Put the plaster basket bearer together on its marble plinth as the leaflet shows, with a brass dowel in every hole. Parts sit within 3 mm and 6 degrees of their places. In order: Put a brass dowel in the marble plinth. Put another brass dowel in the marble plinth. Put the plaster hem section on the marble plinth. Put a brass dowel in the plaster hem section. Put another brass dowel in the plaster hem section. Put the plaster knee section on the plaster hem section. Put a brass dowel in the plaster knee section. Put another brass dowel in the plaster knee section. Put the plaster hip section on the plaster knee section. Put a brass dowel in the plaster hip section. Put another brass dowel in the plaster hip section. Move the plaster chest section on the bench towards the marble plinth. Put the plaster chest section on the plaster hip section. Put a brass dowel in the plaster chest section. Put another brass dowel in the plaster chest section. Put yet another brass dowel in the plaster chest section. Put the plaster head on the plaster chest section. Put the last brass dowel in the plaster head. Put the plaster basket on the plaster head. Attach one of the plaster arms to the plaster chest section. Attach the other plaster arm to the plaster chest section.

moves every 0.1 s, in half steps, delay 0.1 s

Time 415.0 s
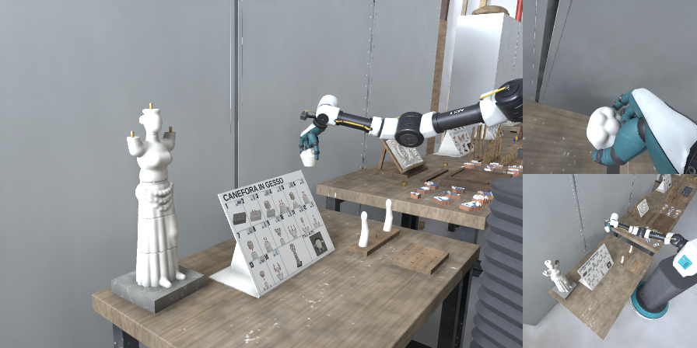C513 R551574672507600497447506585048t515503625i515586626m506545563r490542556l478542551e631541615

R513370491500496500500
R515370489498494502500
R517372485500494504500
R519370483502492504500
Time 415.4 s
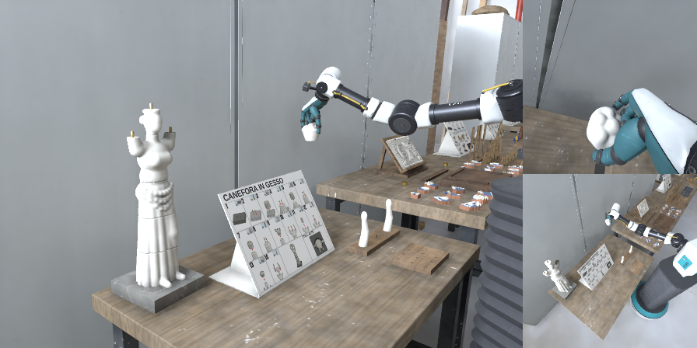C513 R552548671506600497445506584048t515503625i515586626m506545563r490542556l478542551e625531612

R521376481502492506500
R521384481502492506500
R521402483504494506500
R521424487504494504500
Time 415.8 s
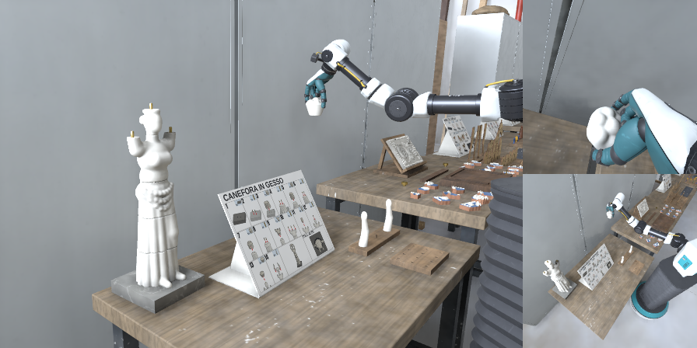C513 R555523668502600498441503581048t515503625i515586626m506545563r490542556l478542551e621519609

R516452493t502522499r500501499
R510476497500498502500
hold
hold
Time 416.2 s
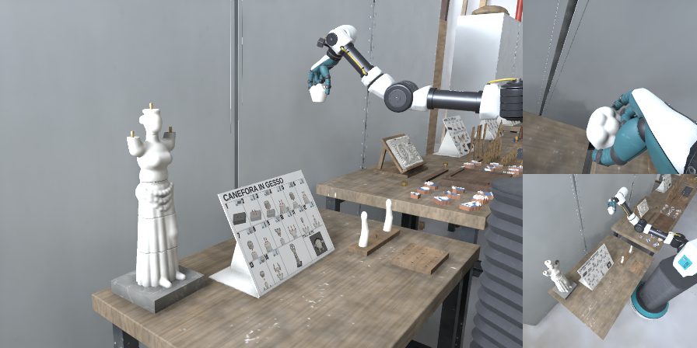C513 R557513667500600500438500579048t515503624i515586626m506545563r490543556l478542551e619514607

hold
hold
hold
R506498494
hold
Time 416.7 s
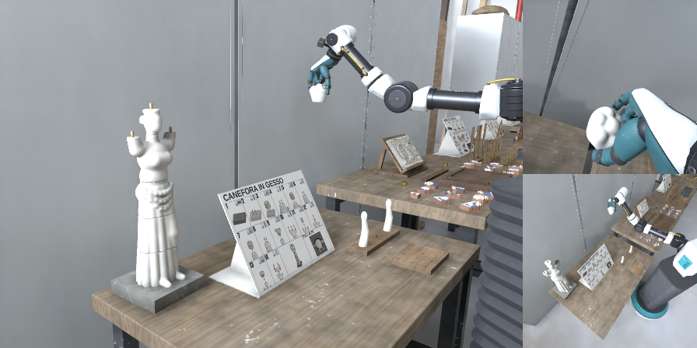C513 R557513667500600500438500579048t515503624i515586626m506545563r490543556l478542551e619514607

hold
hold
R506492498
R506482498e502484500
R506468496e502468500
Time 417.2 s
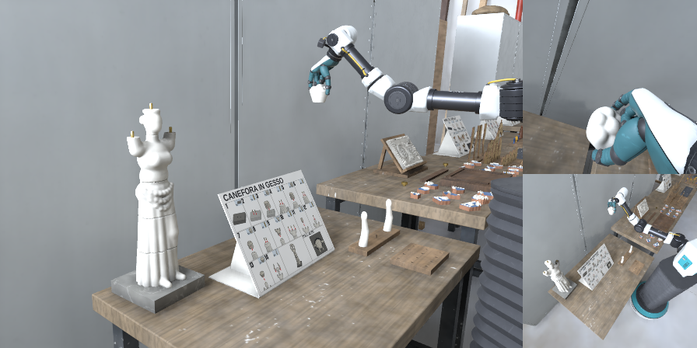C513 R557513667500600500438500579048t515503624i515586626m506545563r490543556l478542551e619515608

R506452496e502450498
R506442496e498438494
R504444496e498438494
R502454496e502448498
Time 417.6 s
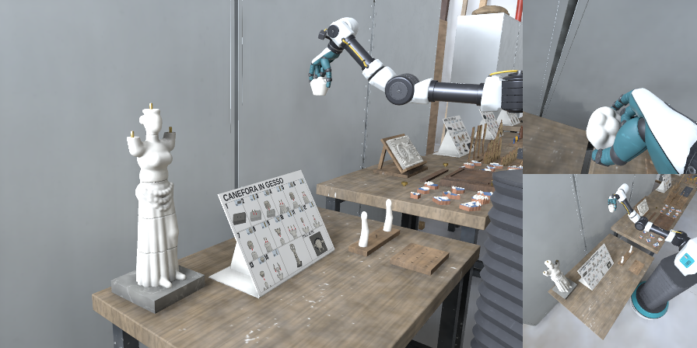C513 R558505667500600499438500579048t515503624i515586626m506545563r490543556l478542551e620506607

R502454498e502448500
R504452498e502448500
R504454498e502452500
R504456496e502456500
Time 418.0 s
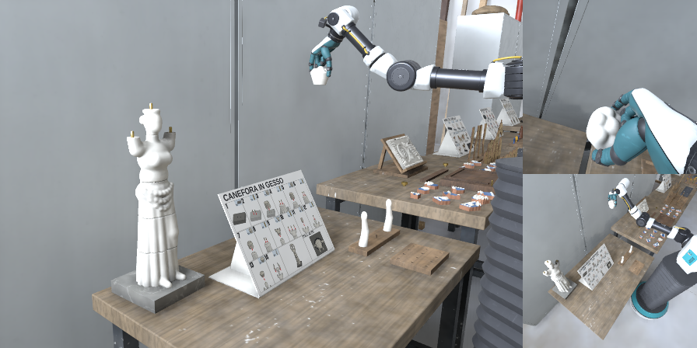C513 R557497667500600499438501579048t515503624i515586626m506545563r490543556l478542551e620496606

R504462496e504462504
R504474496e506474508
hold
hold
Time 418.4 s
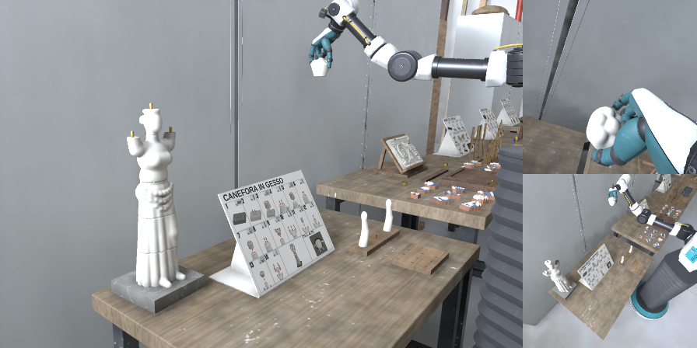C513 R557489666500600500438500579048t515503624i515586626m506545563r490543556l478542551e620489607

hold
hold
hold
hold
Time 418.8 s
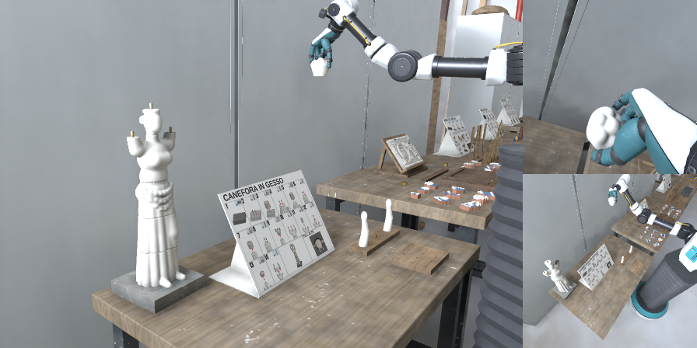C513 R557489667500600500438500579048t515503624i515586626m506545563r490543556l478542551e620489607

B502501501
B506502503
B512503505
B517505508
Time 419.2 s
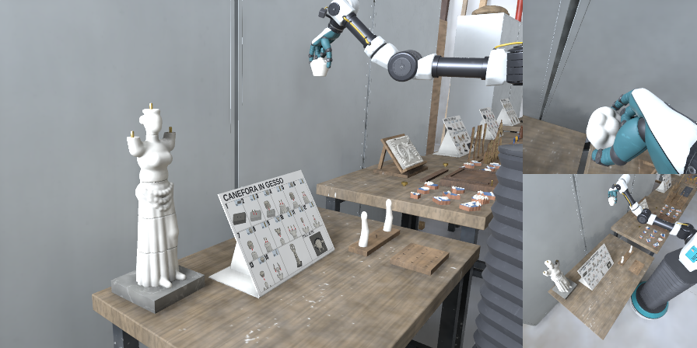C513 R556489666500600499438500578048t515503624i515586626m506545563r490543556l478542551e619489606

B522507510
B526508512
B530509514
B534510516
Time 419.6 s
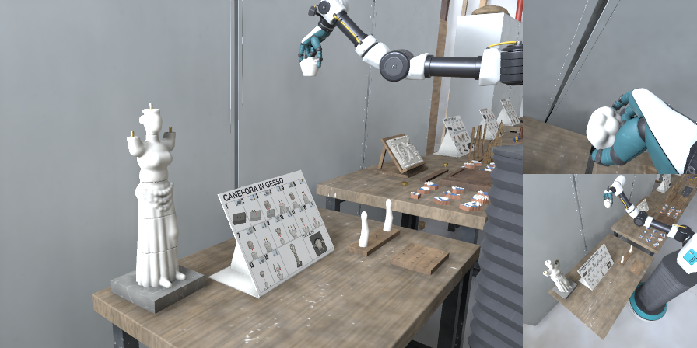C513 R544489655500600499436500577048t515503624i515586626m506545563r490543556l478542551e609489597

B537511517
B540512519
B543514520
B546514521
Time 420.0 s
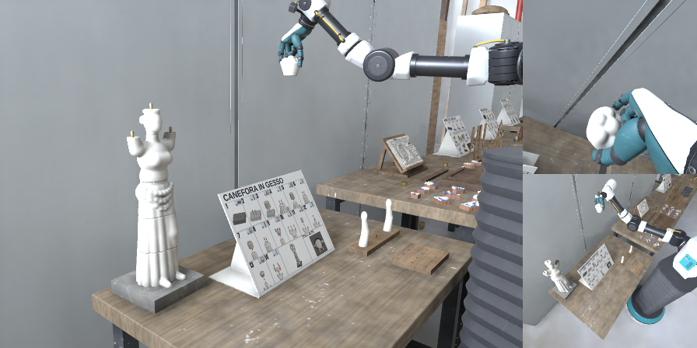C513 R524489636500600499432500573048t515503624i515586626m506545563r490543556l478542551e592489582

B548515522
B549515523
B548515523
B549516523
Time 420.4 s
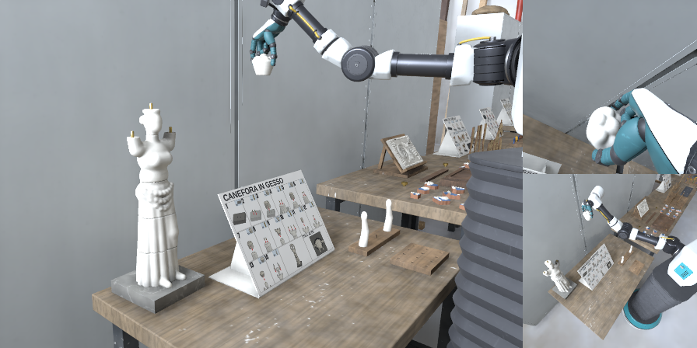C513 R499489609500600500427500568048t515503624i515586626m506545563r490543556l478542551e571489560

B549515522
B549515522
B547515522
B544514521
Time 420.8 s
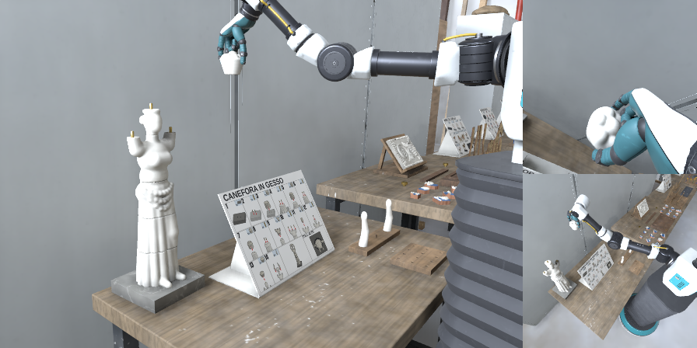C513 R476489580500600500422500563048t515503624i515586626m506545563r490543556l478542551e551489536

B543513520
Rt500523499 B540512519
B537512517
B533510515
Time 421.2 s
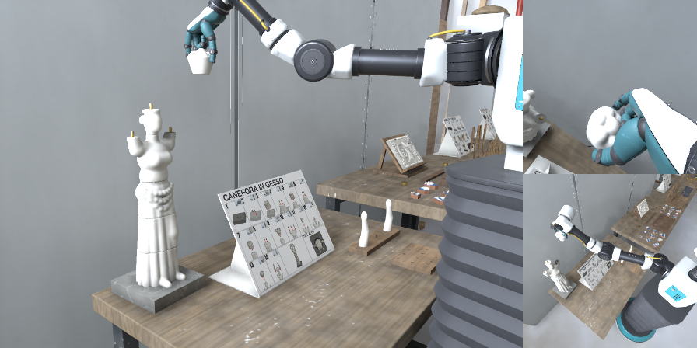C513 R457489553500600500419500558048t515503624i515586626m506545563r490543556l478542551e535489514

B530509514
B526508512
B520506509
B516505507
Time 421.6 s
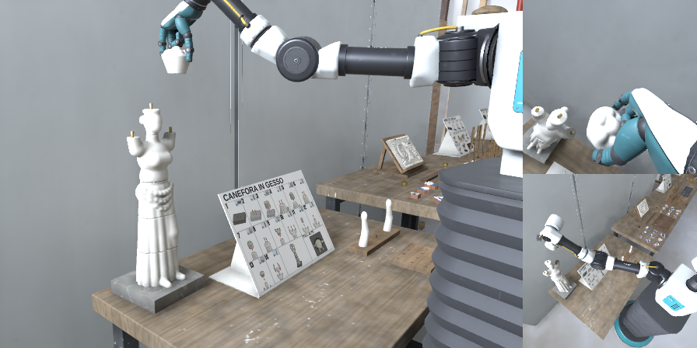C513 R445489534500600500416500555048t515503624i515586626m506545563r490543556l478542551e524489498

B511503505
B506501503
hold
hold
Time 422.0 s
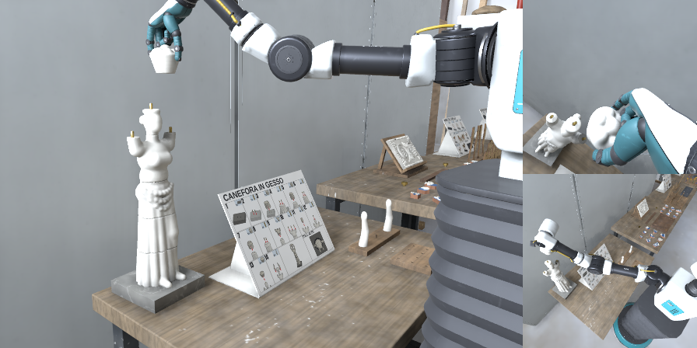C513 R440489526500600500415500553048t515503624i515586626m506545563r490543556l478542551e520489492

hold
hold
hold
hold
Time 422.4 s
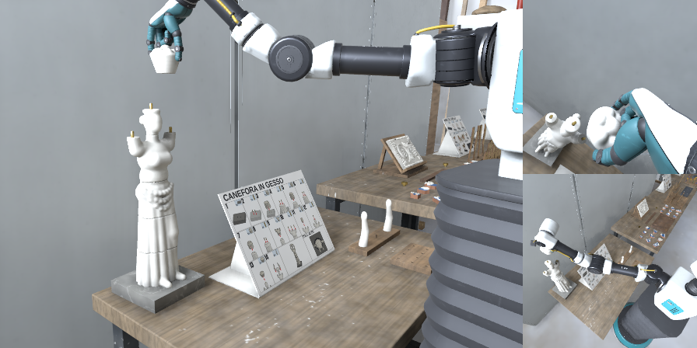C513 R441489527500600499415500553048t515503624i515586626m506545563r490543556l478542551e520489491

hold
hold
hold
R489516489500504500500
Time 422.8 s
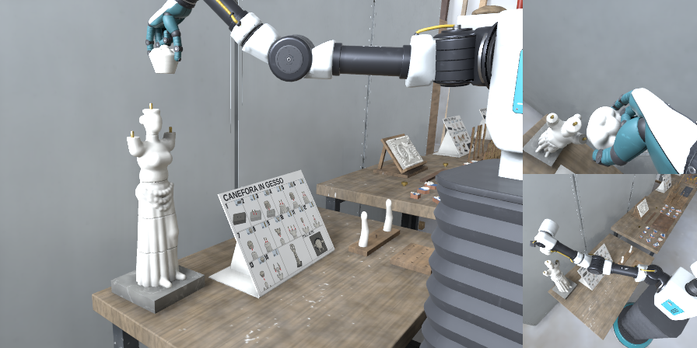C513 R440489526500600500415500553048t515503624i515586626m506545563r490543556l478542551e520489491

R471538480500508500500
R464550474500510500500
R465550476502510500500
R479548483
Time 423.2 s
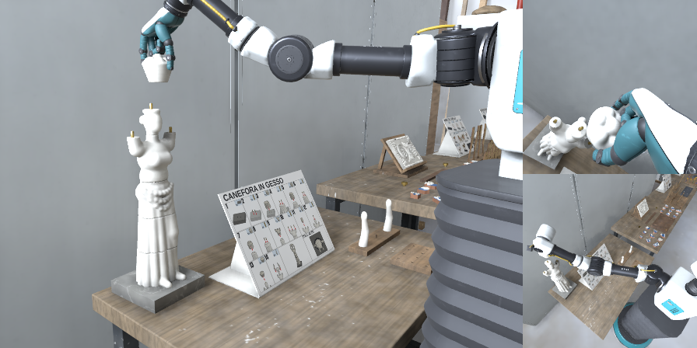C513 R435496523501600499418501557048t514503624i515586626m506545563r490543556l478542551e519490488

R495542490t502522499
R506524498
hold
hold
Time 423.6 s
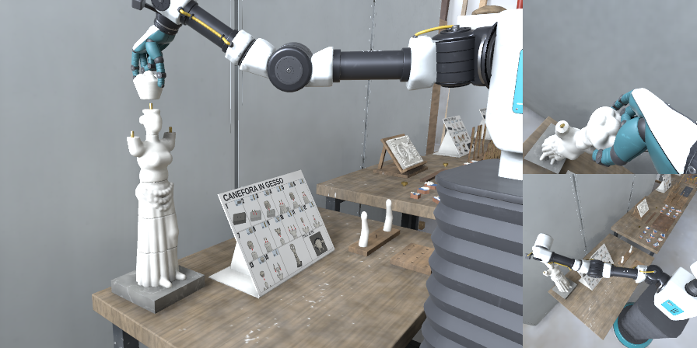C513 R431505521501600500419500559048t515503624i515586626m506545563r490543556l478542551e519495488

hold
hold
hold
R506496500
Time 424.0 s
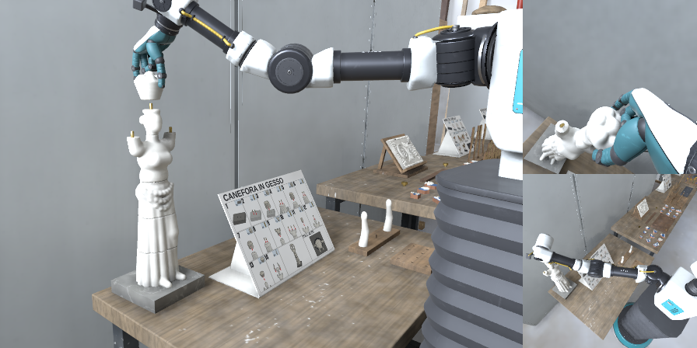C513 R432505521501600500419500559048t515503624i515586626m506545563r490543556l478542551e519495488

R508500500
R508504502
R508506500
R508506500
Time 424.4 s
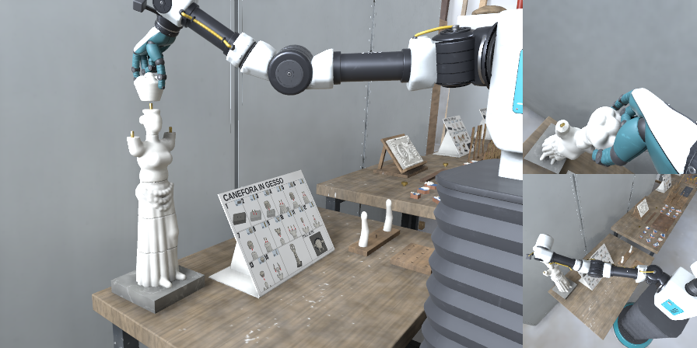C513 R432506521501600500419500559048t515503624i515586626m506545563r490543556l478542551e520496488

R508508500
R506506500
R506506498
R506504498
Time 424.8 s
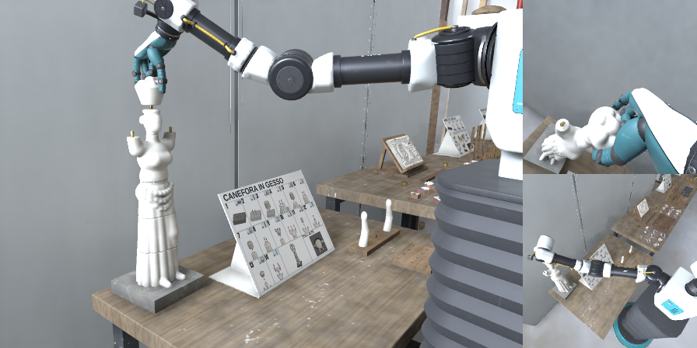C513 R432508522501600500419500559048t515503624i515586626m506545563r490543556l478542551e520498490

R508504498
R508504498
R508506498
R506508498
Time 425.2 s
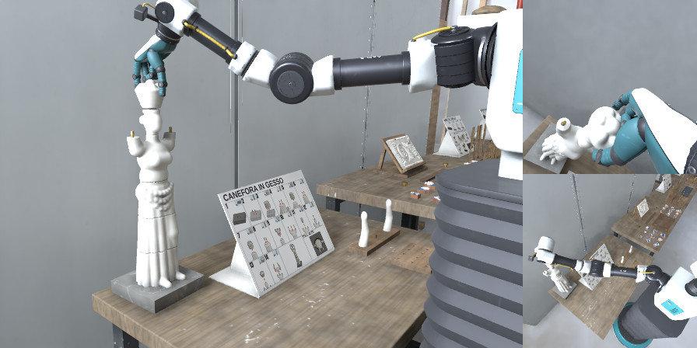C513 R432510521501600500419500559048t515503624i515586626m506545563r490543556l478542551e521500491

R506506498
R506496498
hold
hold
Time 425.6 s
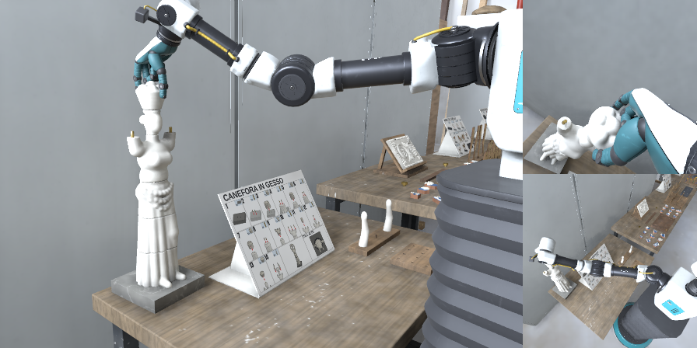C513 R432511521500600500419500559047t515503624i515585625m506545563r490543556l478542551e521501492

hold
hold
hold
R504494498t501520500i501481499
Rt500509501i500491500
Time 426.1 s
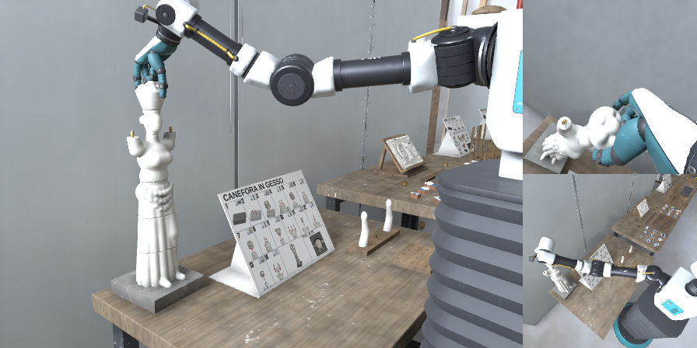C513 R432511521501600500419501559047t515503624i515585625m506545563r490543556l478542551e521501491

Rt500499500i500501500
R506490498t500498500i500502500
R508472498500498500500t500496500i500504500
R510450497500494500500t500490500i500514500m500499504r500499502l500499501
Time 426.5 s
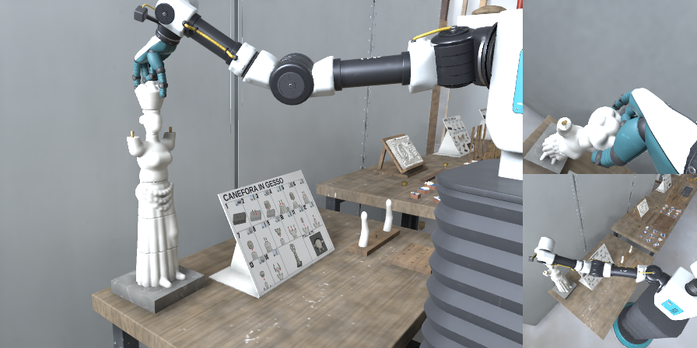C513 R432511521501600500419500559051t515500624i515587625m506545563r490543556l478542551e521501491

R515430489500488500500t500486498i501517498m500500506r500498506l500499503
R517420481500486500500t500490498i501514497m500500506r500499504l500499503
R521428477500486500500t500497499i500505498m500500506r500498504l501498506
R522442475500490500500m500499505r500499505l500500503
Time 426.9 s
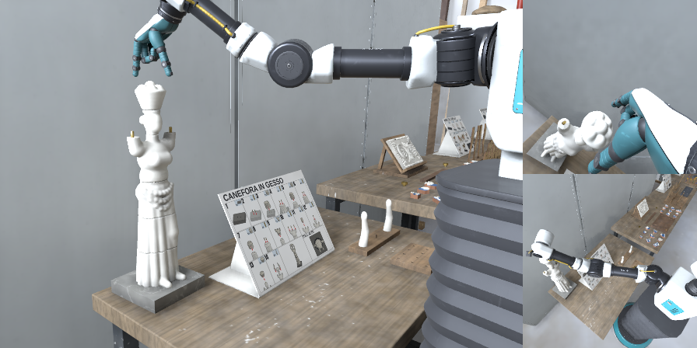C513 R433498519501600500415501553071t515487623i516602625m506544568r490541560l478541554e519492487

R515466485500494500500i500503499m500499504l500500503
Rr500501503l500500502
Rr500500502l501499503
Rl501499502
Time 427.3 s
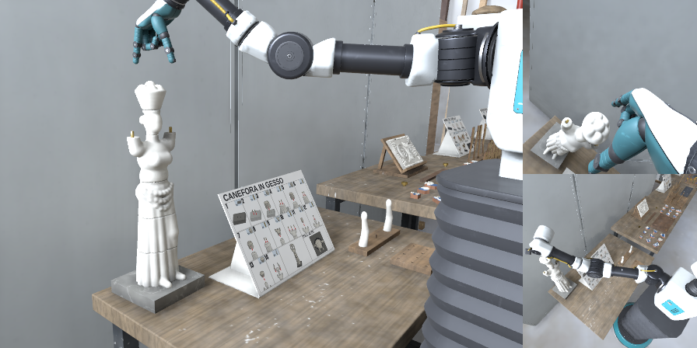C513 R436491516501600500413501549071t515488623i515604624m506543574r490540565l478540558e519488485

hold
hold
Ri501502500m500500505
Ri504502500m499503521
Ri506501500m498525543
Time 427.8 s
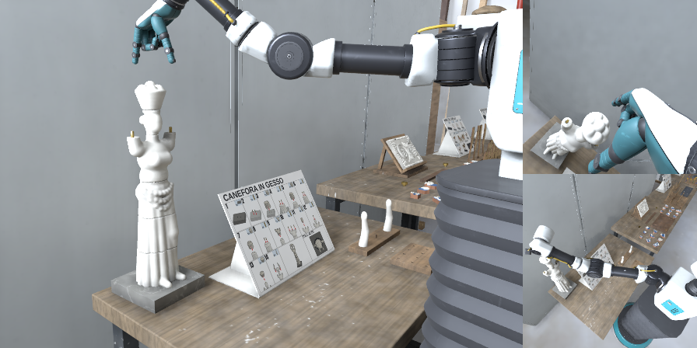C513 R436491516501600500413501549071t515488623i516605624m506543577r490540566l479539560e519488485

Ri507501500m500549544
Rm501558528
Rm502536510
Rm501520500
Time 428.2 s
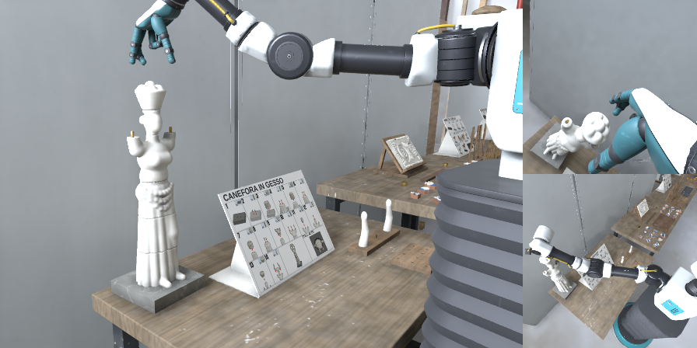C513 R435491516501600500413501549094t515488623i523606624m505586625r490540566l479539560e519488485

hold
Rm500505499
hold
hold
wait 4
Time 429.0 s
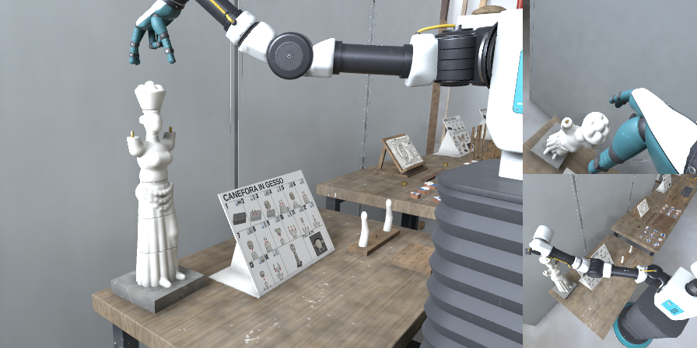C513 R435491516501600500413501549096t515488623i524606624m506606625r490540566l479539560e519488485

B498500496
B493499487
B487499477
B480498467
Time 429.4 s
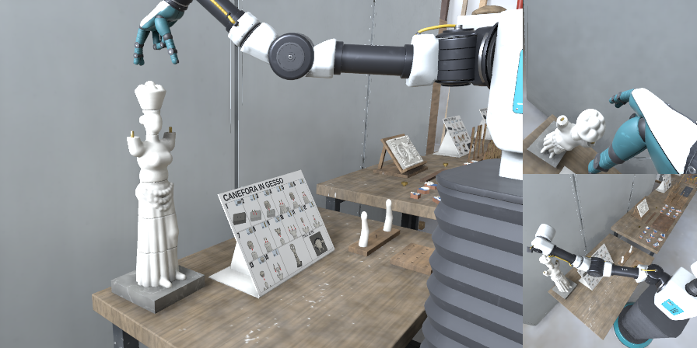C513 R437491520501600500414501550096t515488623i524606624m506606625r490540566l479539560e520488488

R514494507 B475498456
B470498448
B466498440
B462497434
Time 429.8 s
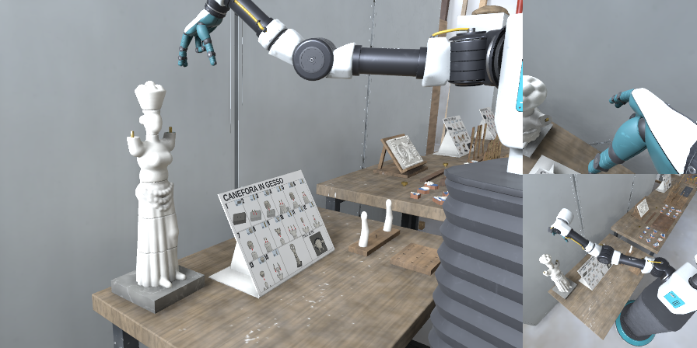C513 R461491558501600500422501563096t515488623i524606624m506606625r490540566l479539560e536489510

B459498428
B457498425
B455498422
B456498422
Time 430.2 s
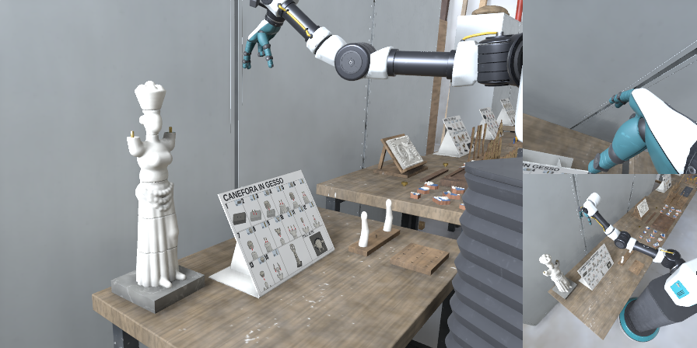C513 R499491599501600500436501577096t515488623i524606624m506606625r490540566l479539560e566489540

B456498422
B456498423
B459498428
B461498432
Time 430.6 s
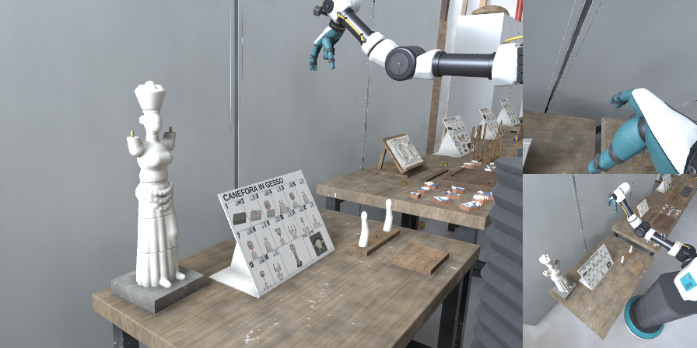C513 R563491642500600499458501591096t515488623i524606624m506606625r490540566l479539560e606489565

B465498438
B470498447
B474498455
B479498464
